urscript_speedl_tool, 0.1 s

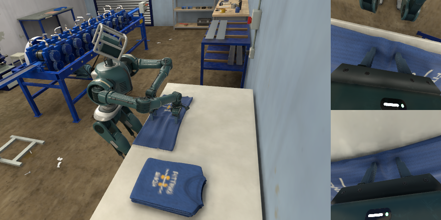R 22 1001 1269, 0 100 1, -31 0 -95, 54. L -160 1001 1326, 1 100 0, 30 -1 95, 55. Base. Camera 1817, -4 58 81, 100 7 0

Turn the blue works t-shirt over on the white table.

speedl(in_tool([0.000, 0.003, 0.001, -0.07, -0.05, 0.00]), a=5) # right
rq_move(122) # right
speedl(in_tool([0.000, 0.000, 0.000, 0.00, 0.00, 0.00]), a=5) # left
rq_move(121) # left
set_base([0.000, 0.000, 0.00])
